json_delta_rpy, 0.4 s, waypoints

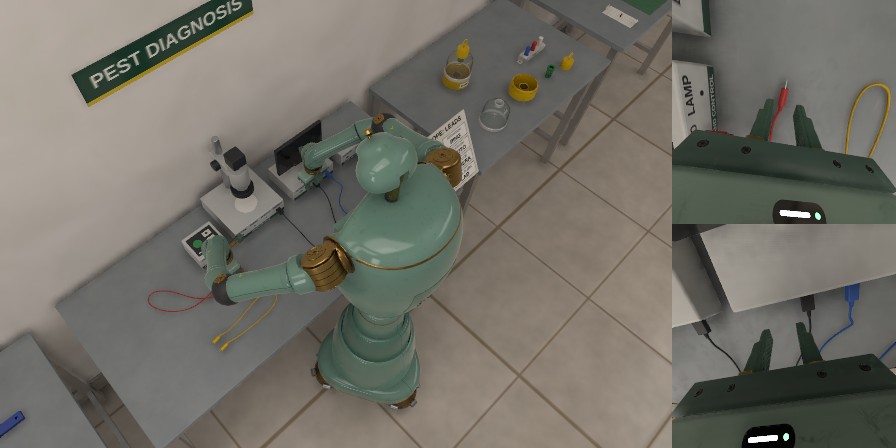R 514 -122 97, 11 0 -99, 0 -100 0, 34. L 445 314 50, -2 -21 -98, -100 9 0, 29. Base. Camera -466 666 1854, 38 -36 -85, -68 -73 0

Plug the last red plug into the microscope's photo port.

{"right": {"position": {"x": 0.2, "y": -0.1, "z": -0.2}}, "left": {"position": {"x": 0.3, "y": -8.3, "z": -32.6}, "rotation": {"roll": 0.0, "pitch": -0.1, "yaw": -0.3}}, "base": {"forward": 0.1, "left": 0.0, "turn_left": 0.0}}
